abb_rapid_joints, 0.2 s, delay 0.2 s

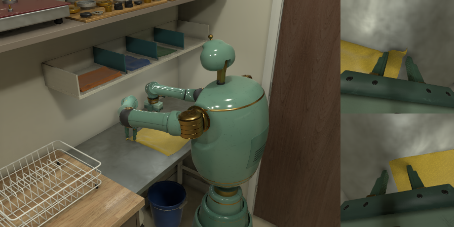R joints 66 9 -46 58 85 -125 -20, 600 -141 880, 1 -3 -100, -99 -11 0, 45. L joints 90 14 -100 65 114 -93 -4, 571 99 880, 0 4 -100, 99 11 1, 42. Torso joints 324. Base. Camera -620 1250 1919, 54 -69 -48, -79 -61 -1
T_ROB_R: MoveAbsJ [66.2,8.9,-46.4,57.6,85.3,-125.4,-20.4], vmax, fine, tool0;
T_ROB_R: g_MoveTo 45.0;
T_ROB_L: MoveAbsJ [89.9,14.4,-99.9,65.0,114.3,-93.0,-4.2], vmax, fine, tool0;
T_ROB_L: g_MoveTo 42.2;
Set_torso [324.5];
Set_base [0.0,0.0,0.0];

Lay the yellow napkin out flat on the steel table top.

T_ROB_R: MoveAbsJ [65.8,8.6,-46.7,56.6,83.8,-123.4,-21.9], vmax, fine, tool0;
T_ROB_L: MoveAbsJ [89.0,14.0,-99.9,63.8,113.4,-92.3,-5.0], vmax, fine, tool0;
Set_base [0.0,0.2,0.0];
